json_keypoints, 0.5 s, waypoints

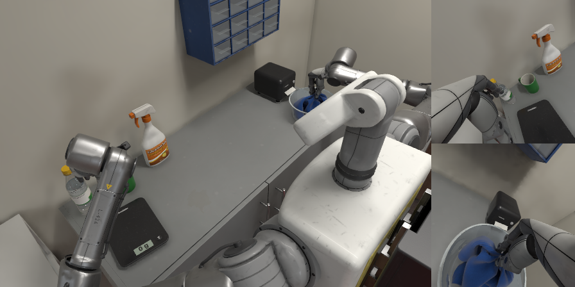R 496 -648 112, 0 0 -100, 94 -34 0, 3, tips 16 38 135, 27 55 136, 7 57 136, -11 51 131. L 605 289 255, 0 0 -100, -100 0 0, 104, tips 9 10 133, 25 -112 135, 7 -113 135, -11 -113 131. Camera -75 425 917, 56 -48 -67, -70 -71 -8
{"right": {"points": [496.7, -648.2, 231.8, 485.9, -644.5, 111.8, 507.1, -652.3, 111.8], "thumb": [16.3, 37.6, 135.3], "index": [26.8, 55.3, 136.1], "middle": [6.8, 57.3, 136.4], "ring": [-11.0, 51.4, 131.0]}, "left": {"points": [605.8, 288.4, 375.4, 543.6, 288.5, 255.5, 667.3, 288.6, 255.2], "thumb": [8.8, 9.9, 133.1], "index": [24.9, -112.5, 134.8], "middle": [6.5, -112.6, 135.3], "ring": [-11.4, -113.3, 131.3]}}

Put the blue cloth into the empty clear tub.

{"right": {"points": [498.2, -642.8, 178.4, 489.1, -639.5, 58.4, 507.9, -646.4, 58.4], "thumb": [21.1, 77.3, 116.5], "index": [19.5, 34.0, 125.7], "middle": [5.6, 43.6, 129.1], "ring": [-11.0, 51.3, 130.9]}, "left": {"points": [605.9, 288.5, 375.2, 543.8, 288.4, 255.3, 667.5, 288.5, 255.1]}}
